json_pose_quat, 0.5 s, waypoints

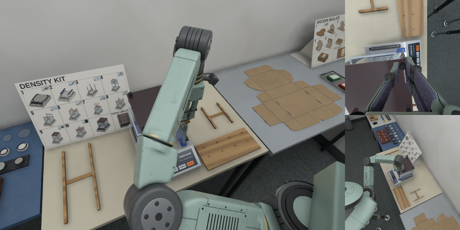R 597 -131 1087, 0 0 -100, -75 66 0, 13. Base. Camera 425 235 1542, 34 -55 -76, -84 -54 1
{"arm": {"position": [0.597, -0.131, 1.087], "rotation": [0.000, -0.415, 0.910, -0.002], "gripper": 0.013}, "base": [0.000, 0.000, 0.000]}

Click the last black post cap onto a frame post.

{"arm": {"position": [0.597, -0.132, 1.075], "rotation": [0.000, -0.416, 0.910, -0.004], "gripper": 0.000}}
